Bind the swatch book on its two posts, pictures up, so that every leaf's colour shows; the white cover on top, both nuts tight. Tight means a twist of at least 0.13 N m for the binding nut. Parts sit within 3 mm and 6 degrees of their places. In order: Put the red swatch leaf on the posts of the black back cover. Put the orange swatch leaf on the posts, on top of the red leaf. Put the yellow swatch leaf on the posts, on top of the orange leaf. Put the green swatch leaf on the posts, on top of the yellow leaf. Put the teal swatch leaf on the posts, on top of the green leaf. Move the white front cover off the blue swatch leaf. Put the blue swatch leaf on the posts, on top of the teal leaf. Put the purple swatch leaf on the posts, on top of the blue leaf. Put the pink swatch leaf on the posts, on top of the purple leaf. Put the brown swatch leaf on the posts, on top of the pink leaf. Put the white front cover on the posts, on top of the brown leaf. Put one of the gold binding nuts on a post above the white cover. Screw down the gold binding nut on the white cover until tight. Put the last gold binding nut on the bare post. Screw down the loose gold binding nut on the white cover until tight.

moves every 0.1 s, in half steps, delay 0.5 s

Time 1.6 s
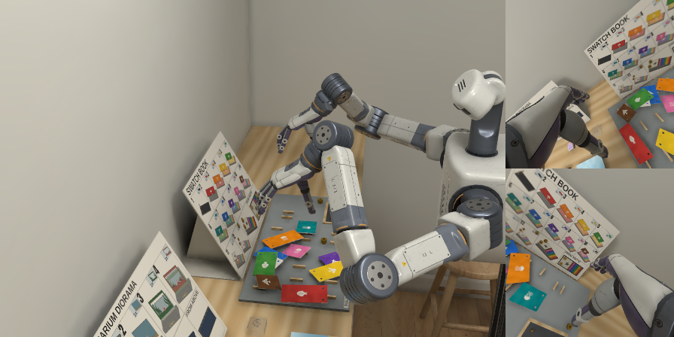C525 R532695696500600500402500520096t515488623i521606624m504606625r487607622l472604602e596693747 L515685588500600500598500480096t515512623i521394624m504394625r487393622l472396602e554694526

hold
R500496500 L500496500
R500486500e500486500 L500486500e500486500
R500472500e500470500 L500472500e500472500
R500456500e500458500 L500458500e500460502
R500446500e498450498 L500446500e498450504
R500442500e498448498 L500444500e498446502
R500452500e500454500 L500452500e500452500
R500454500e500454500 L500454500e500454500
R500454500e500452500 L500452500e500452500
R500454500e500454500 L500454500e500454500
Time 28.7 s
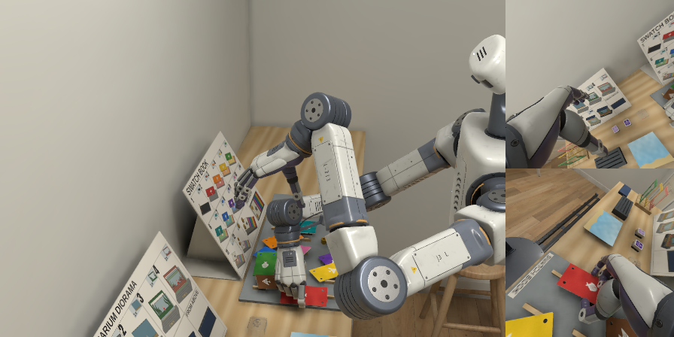C525 R526746586521596517490520403032t515514612i515580613m507544565r490541558l478541552e578708651 L503650531500600500598500480096t515512623i521394624m504394625r487393622l472396602e542659469

hold
hold
hold
R502490504500502500500
R505480513500506502500
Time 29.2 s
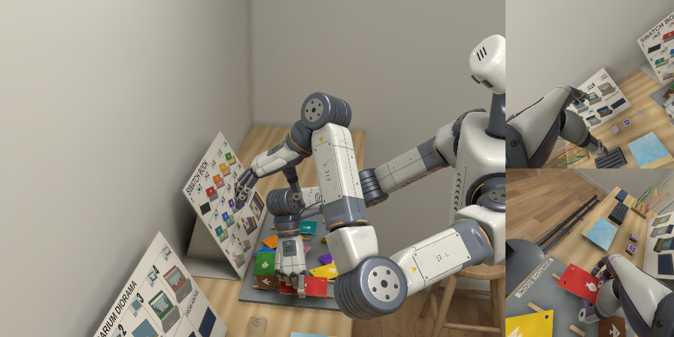C525 R526740586521596517490520403033t515514612i515580613m507545563r490542557l478542551e576706651 L503650531500600500598500480096t515512623i521394624m504394625r487393622l472396602e542659469

R513478533499514506500
R523484558499522510500
R530490587499534512500
R536496606499542514500
R539498618499548516500
R541500622499550516500
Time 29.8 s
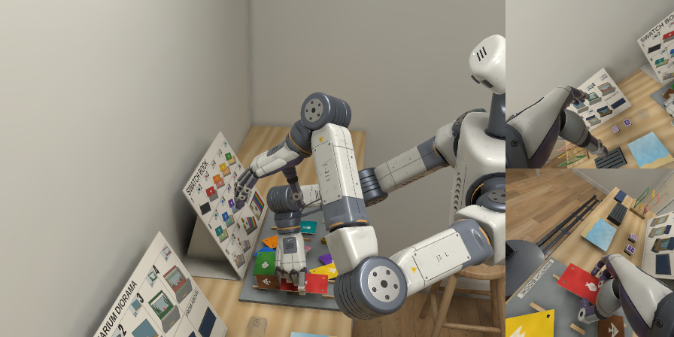C525 R527737587521596517487520403033t516514612i515580613m507545563r490542556l478542551e577706655 L503650531500600500598500480096t515512623i521394624m504394625r487393622l472396602e542659469

R541500624497550516500
R540500626497550514500
R543500623495550514500
R545502625495550514500
R547504625493550513500
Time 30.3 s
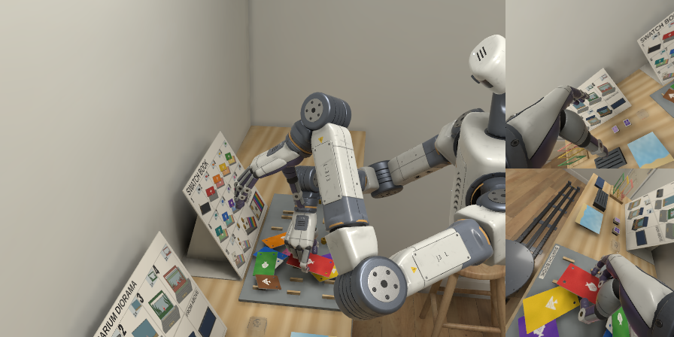C525 R534735610513599510454515412033t516514612i515580613m507545563r490542556l478542551e600708678 L503650531500600500598500480096t515512623i521394624m504394625r487393622l472396602e542659469

R547504623491550511500
R542504614491548509500
R535502602493542507500
R528500585493534505500e562400526
R525500573493530505500e548408519
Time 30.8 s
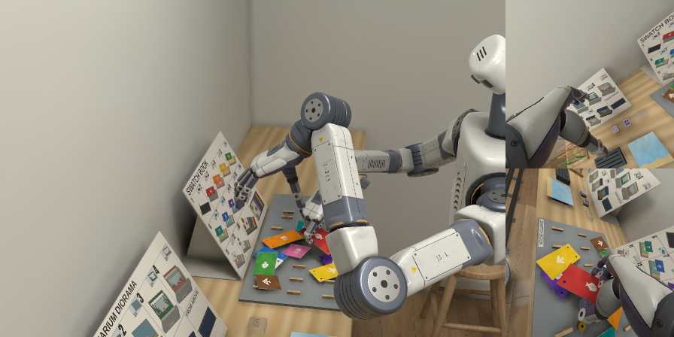C525 R544735640503600502420504440033t516514612i515580613m507545563r490542556l478542551e634698696 L503650531500600500598500480096t515512623i521394624m504394625r487393622l472396602e542659469

R522502562494526503500e542450504
R520502560494524503500e551502487
R524502570494528503500t499505500r499501500
R527502579492532503500
R529502581492532503500
